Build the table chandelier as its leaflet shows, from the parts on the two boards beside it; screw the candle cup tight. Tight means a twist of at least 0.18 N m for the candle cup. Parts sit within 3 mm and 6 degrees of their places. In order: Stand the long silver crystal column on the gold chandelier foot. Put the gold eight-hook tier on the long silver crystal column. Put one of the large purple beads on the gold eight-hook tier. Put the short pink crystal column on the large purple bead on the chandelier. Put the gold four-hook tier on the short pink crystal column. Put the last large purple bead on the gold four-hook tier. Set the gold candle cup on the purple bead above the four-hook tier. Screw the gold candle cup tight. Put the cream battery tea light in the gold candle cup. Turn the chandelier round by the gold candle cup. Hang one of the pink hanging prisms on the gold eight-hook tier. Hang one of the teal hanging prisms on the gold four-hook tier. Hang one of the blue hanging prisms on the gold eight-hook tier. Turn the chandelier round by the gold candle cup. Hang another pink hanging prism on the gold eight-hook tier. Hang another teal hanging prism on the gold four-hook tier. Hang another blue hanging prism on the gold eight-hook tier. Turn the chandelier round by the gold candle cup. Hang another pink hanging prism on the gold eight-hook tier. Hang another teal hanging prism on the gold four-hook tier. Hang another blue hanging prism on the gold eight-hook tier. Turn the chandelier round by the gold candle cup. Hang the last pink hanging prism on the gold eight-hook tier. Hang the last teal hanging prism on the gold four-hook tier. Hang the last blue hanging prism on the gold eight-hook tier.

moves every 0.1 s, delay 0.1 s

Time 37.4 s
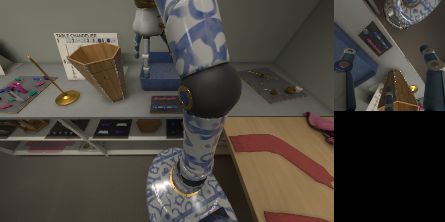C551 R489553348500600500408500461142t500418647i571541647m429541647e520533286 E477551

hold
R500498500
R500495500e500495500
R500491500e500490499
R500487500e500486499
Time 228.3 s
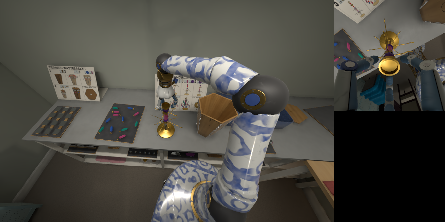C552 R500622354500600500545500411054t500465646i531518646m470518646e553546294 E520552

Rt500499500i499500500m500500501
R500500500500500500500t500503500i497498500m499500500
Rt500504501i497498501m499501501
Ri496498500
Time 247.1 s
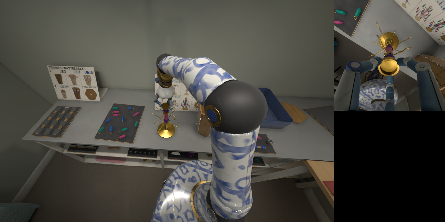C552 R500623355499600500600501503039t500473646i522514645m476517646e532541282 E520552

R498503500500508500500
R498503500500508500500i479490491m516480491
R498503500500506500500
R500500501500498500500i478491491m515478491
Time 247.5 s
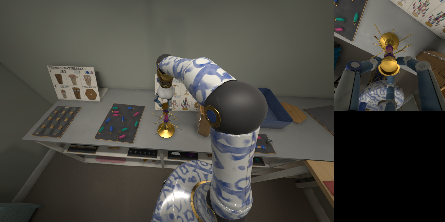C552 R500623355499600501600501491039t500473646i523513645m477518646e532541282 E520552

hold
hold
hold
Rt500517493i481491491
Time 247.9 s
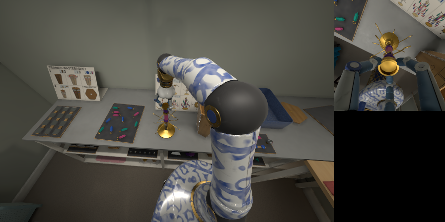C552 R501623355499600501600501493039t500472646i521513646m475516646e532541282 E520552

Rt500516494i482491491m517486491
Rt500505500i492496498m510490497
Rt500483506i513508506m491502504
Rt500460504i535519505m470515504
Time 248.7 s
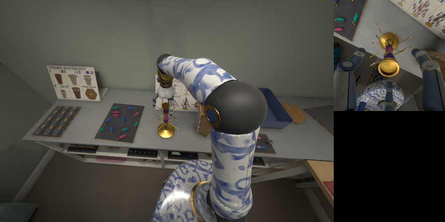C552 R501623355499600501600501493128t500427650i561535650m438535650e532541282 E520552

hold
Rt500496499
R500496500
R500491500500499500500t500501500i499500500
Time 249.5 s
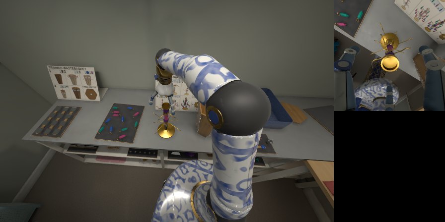C552 R499617354499600501600501508142t500421647i568540648m432540647e533540281 E520552

R488493497500458499500t500509499i494496498m506496498
R487494497500457500500t500510499i492495499m508495499
R488494496500457500500t500509499i491495499m508495499
R488493496500457500500t500507500i490495500m510495500
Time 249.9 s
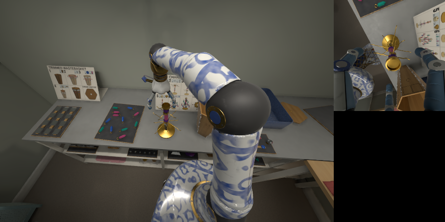C552 R494613353500600501577500564124t500430647i560535647m439535647e533540281 E520552

R488493497500457500500t500506500i490494500m510494500
R487494497500457500500t500505500i489494500m510494500
R487494496500458500500t500506500i490494500m510494500
R488494496500458499500t500507500i490494500m510494500
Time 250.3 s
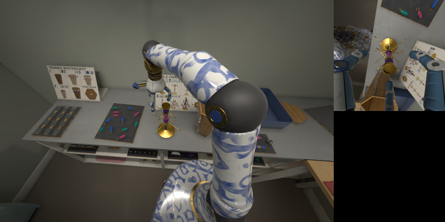C552 R488610351499600501522499598101t500438647i549528647m450529647e533541283 E520552

R488494497500457500500t500508500i490494496m510494498
R487494497500457500500t500509500i490494492m510494494
R487493496500457500500t500509500i491495491m510494490
R487493496500457500500t500509500m505497494
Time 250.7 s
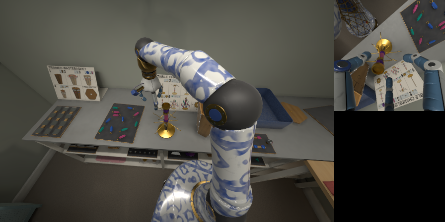C552 R483607350500600501458499591075t500447647i536520643m463521645e532542285 E520552

R488494496500457500500t500511494i496498494m504498494
R488494496499457500500t500512490i497498495m504498495
R488493497500458500500t500511487m504498495
R488494497500461500500t500508496i496497498m505498498
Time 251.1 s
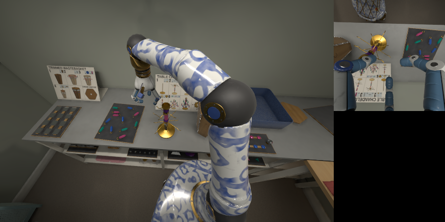C552 R478604348500600500411500546055t500461642i529517635m470517636e532544287 E520552

R491496497500469500500t500505502i491495496m509495496
R494497498500481500500t500498502i500501500m500500499
R498498499500491500500t500500496
hold
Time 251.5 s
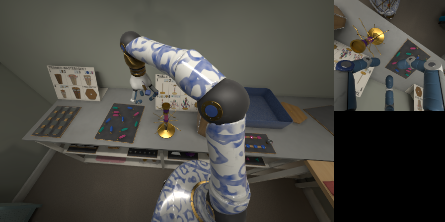C552 R474602347500600500400500502041t500468638i523513631m477513632e531545289 E520552

R500500500
Ri501500500
hold
B500496497
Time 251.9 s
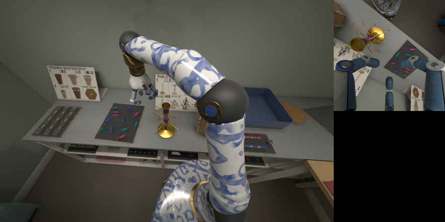C552 R473602347500600500400500499047t500468633i527516633m473516632e531545289 E520552

B501487490
B502474480
B502463470
B502454463
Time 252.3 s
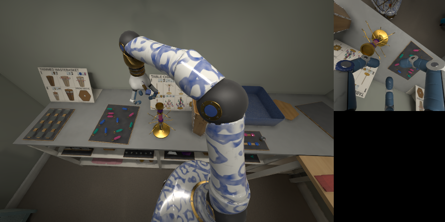C552 R473602347500600500400500499047t500468633i528516633m473516632e528545289 E520552

B502447458
B502442455
B502441454
B502444456
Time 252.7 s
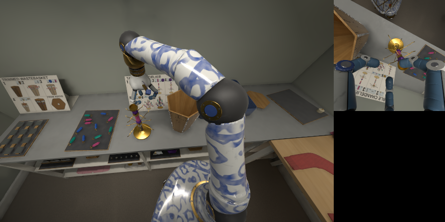C552 R473602347500600500400500500047t500468633i528516633m473516632e526545290 E520552

B502450461
B502459468
B501469476
B501481486
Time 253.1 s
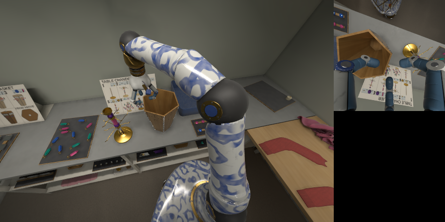C552 R473602347499600500400499500047t500468633i528516633m473516632e528545290 E520552

B502492493
B505496493
B510492486
B516486477
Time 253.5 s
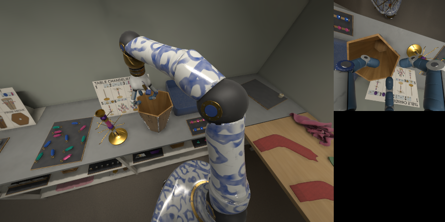C552 R473602347500600500400500499047t500468633i528516633m473516632e531545289 E520552

R503499501500500500500 B522481469
B528477462
B532473455
R502500500 B536468448
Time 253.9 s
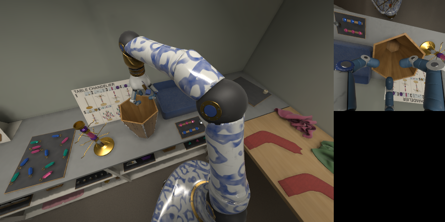C552 R473602347500600500400500499047t500468633i528516633m473516632e528545288 E520552

B539464443
B542462439
B543461437
B544459436
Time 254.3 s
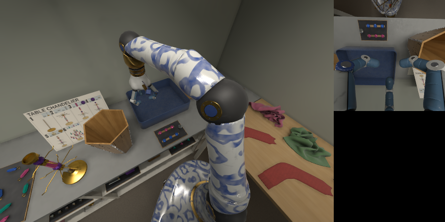C552 R473602347500600500400500500047t500468633i528516633m473516632e527545287 E520552

B544459436
B544460436
B542462438
B540464443
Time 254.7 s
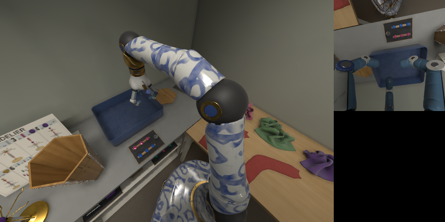C552 R473602347500600500400500500047t500468633i528516633m473516632e526545287 E520552

B537467447
B533471453
B528475459
B523480467
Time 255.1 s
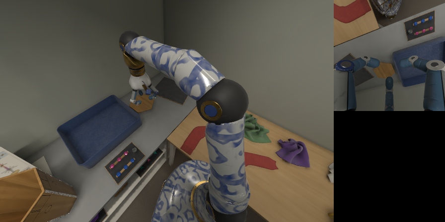C552 R473602347500600500400500499047t500468633i528516633m473516632e528545288 E520552

B519484474
B513489483
B506495492
B504499496
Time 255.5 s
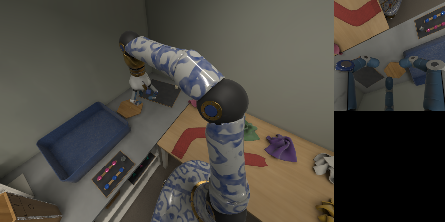C552 R473602347500600500400500499047t500468633i528516633m473516632e529545288 E520552

B508501495
B515502491
B522503486
B528504482
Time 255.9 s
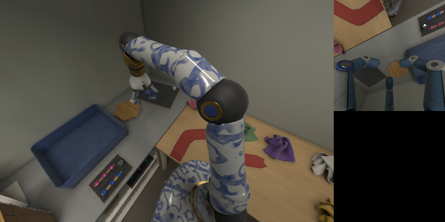C552 R473602347500600500400500499047t500468633i528516633m473516632e530545288 E520552

B534504479
B538504476
B542504474
B543505473
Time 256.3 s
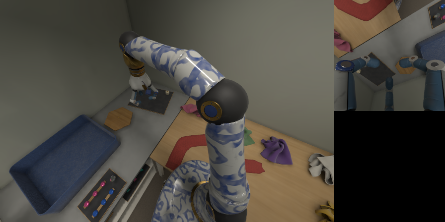C552 R473602347500600500400500500047t500468633i528516633m473516632e529545287 E520552

B544505473
B544505473
B542504474
B537504477
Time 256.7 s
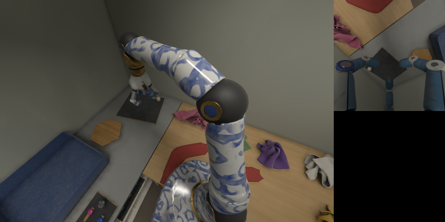C552 R473602347500600500400500499047t500468633i528516633m473516632e529545287 E520552

B533503480
B527503483
B520503487
B513502492
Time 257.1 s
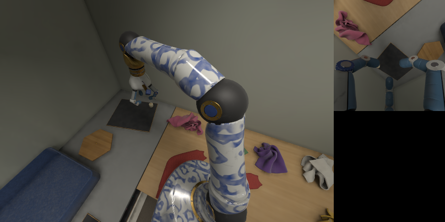C552 R473602347500600500400500500047t500468633i528516633m473516632e530545288 E520552

hold
hold
hold
hold
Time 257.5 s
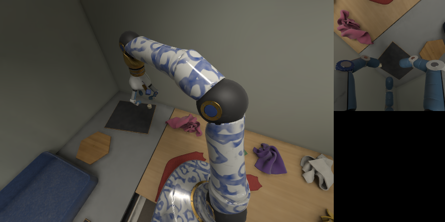C552 R473602347500600500400500499047t500468633i528516633m473516632e531545289 E520552

hold
hold
B500500500
B506502499
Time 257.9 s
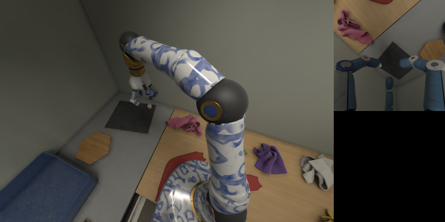C552 R473602347500600500400500499047t500468633i528516633m473516632e530545289 E520552

B515504497
B523506495
B524506494
B519505496
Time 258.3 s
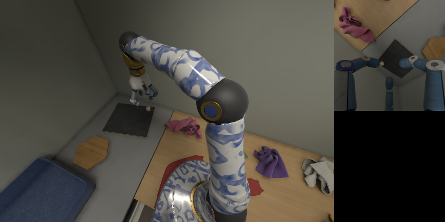C552 R473602347500600500400500499047t500468633i528516633m473516632e530545287 E520552

hold
hold
hold
hold
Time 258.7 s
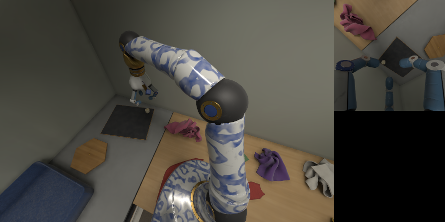C552 R473602347500600500400500499047t500468633i528516633m473516632e531545290 E520552

hold
hold
hold
hold
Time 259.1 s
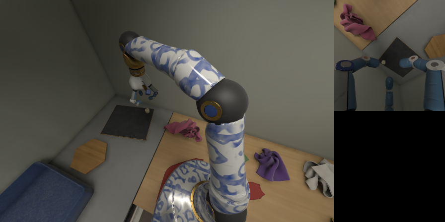C552 R473602347500600500400500499047t500468633i528516633m473516632e530545289 E520552

R499506504
R498514509501500501500
R496526518502500501500
R494536525503500501500
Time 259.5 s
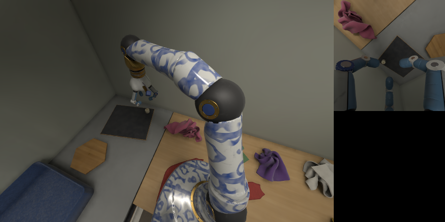C552 R473607350499600501400499500047t500468633i528516633m473516632e530546291 E520552

R492544530504500502500
R492549533504500503500
R493550534504500503500
R492551535505500503500
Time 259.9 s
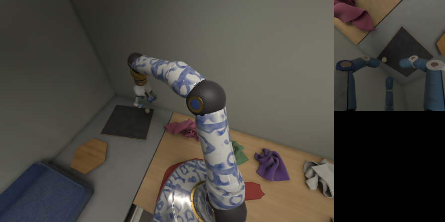C552 R469626363497600505400497499048t500468633i528516633m473516632e527554300 E520552

R492551535505500502500
R491551534505500502500
R491551534505500503500
R492551535505500503500
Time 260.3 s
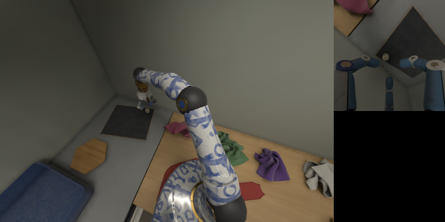C552 R465649378494599510400494499048t500468633i528516633m473516632e522567310 E520552

R492550534505500503500
R491549533505500503500
R493541529505500502500
R495533523504500502500
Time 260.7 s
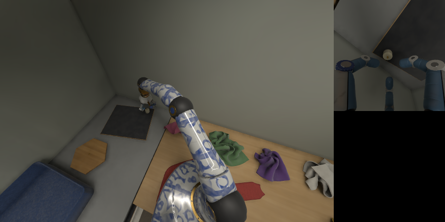C552 R462670393490598515400490499048t500468633i528516633m473516632e516587319 E520552

R496521514
R498511508
hold
R499500501
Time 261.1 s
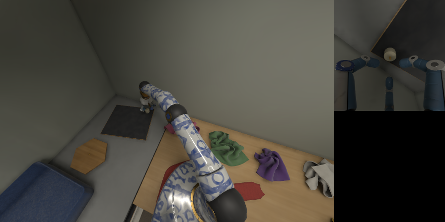C552 R460678398489598518401489499048t500468633i528516633m473516632e513601322 E520552

R500500500501500500500
R500500500
hold
hold
hold
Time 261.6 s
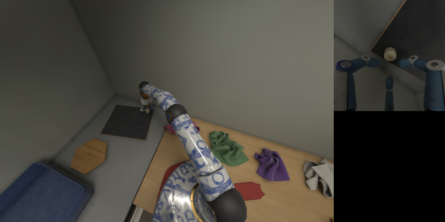C552 R460678398489598518401489498048t500468633i528516633m473516632e513601321 E520552

R499504501
R498509502
R497517502501500500500
R497522503
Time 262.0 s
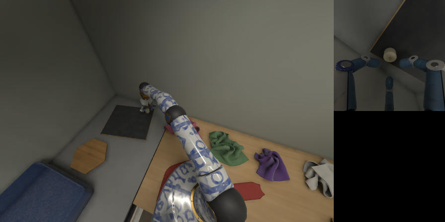C552 R460681399489598519401489498048t500468633i528516633m473516632e512603322 E520552

R498525502
R499525501
R500520500
R500514500t500502500i498499500m502499501
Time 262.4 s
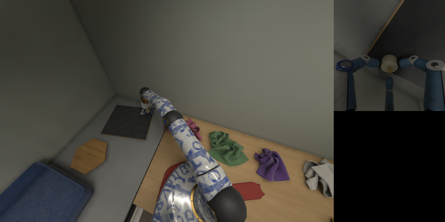C552 R459691400489598519401489498048t500468633i528516633m473516632e510612321 E520552

R500508501t500501499i498499499m502499499
R500505500t500503499i495497498m505497498
R501502498t500499500i499500500m501500500
R502499496499500499500t500501500i497499499m503498499
